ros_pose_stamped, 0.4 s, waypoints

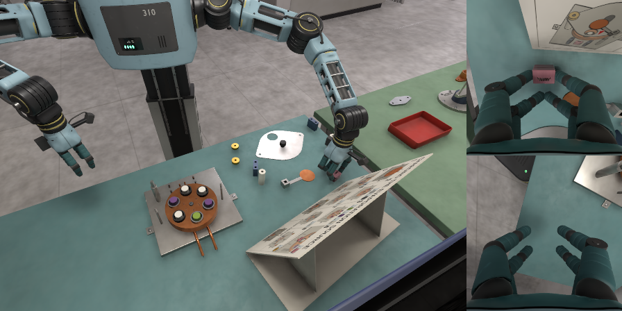R 424 -194 1029, 0 0 -100, 74 67 0, 38, tips 18 -27 131, 19 27 131, -19 28 131, -19 -27 131. L 420 568 872, 1 0 -100, 52 -86 1, 27, tips 19 21 130, 19 -22 131, -19 -6 127, -19 7 126. Base. Camera 955 197 1555, -69 5 -72, 11 99 -3
right_pose: {position: {x: 0.4236, y: -0.1941, z: 1.0292}, orientation: {x: -0.407, y: -0.913, z: 0.000, w: 0.001}}
right_gripper: {position: 0.0384}
right_thumb: {thumb_x: 0.0184, thumb_y: -0.0273, thumb_z: 0.1312}
right_index: {index_x: 0.0186, index_y: 0.0274, index_z: 0.1308}
right_middle: {middle_x: -0.0186, middle_y: 0.0275, middle_z: 0.1309}
right_ring: {ring_x: -0.0186, ring_y: -0.0275, ring_z: 0.1312}
left_pose: {position: {x: 0.4198, y: 0.5675, z: 0.8722}, orientation: {x: 0.964, y: 0.268, z: 0.002, w: 0.002}}
left_gripper: {position: 0.0266}
left_thumb: {thumb_x: 0.0186, thumb_y: 0.0207, thumb_z: 0.1302}
left_index: {index_x: 0.0186, index_y: -0.0221, index_z: 0.1306}
left_middle: {middle_x: -0.0186, middle_y: -0.0063, middle_z: 0.1266}
left_ring: {ring_x: -0.0186, ring_y: 0.0075, ring_z: 0.1265}
base: {forward: 0.0000, left: 0.0000, turn_left: 0.000}

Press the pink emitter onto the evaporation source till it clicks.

right_pose: {position: {x: 0.4237, y: -0.1936, z: 1.0293}, orientation: {x: -0.412, y: -0.911, z: 0.002, w: 0.001}}
right_gripper: {position: 0.0387}
right_thumb: {thumb_x: 0.0192, thumb_y: -0.0279, thumb_z: 0.1311}
right_index: {index_x: 0.0186, index_y: 0.0282, index_z: 0.1312}
right_middle: {middle_x: -0.0186, middle_y: 0.0273, middle_z: 0.1316}
right_ring: {ring_x: -0.0186, ring_y: -0.0273, ring_z: 0.1312}
left_pose: {position: {x: 0.4176, y: 0.5313, z: 0.9246}, orientation: {x: 0.964, y: 0.267, z: 0.001, w: 0.002}}
left_gripper: {position: 0.0121}
left_thumb: {thumb_x: 0.0186, thumb_y: 0.0104, thumb_z: 0.1272}
left_index: {index_x: 0.0186, index_y: -0.0051, index_z: 0.1255}
left_middle: {middle_x: -0.0186, middle_y: -0.0043, middle_z: 0.1260}
left_ring: {ring_x: -0.0186, ring_y: 0.0071, ring_z: 0.1259}
base: {forward: 0.0001, left: -0.0005, turn_left: 0.000}
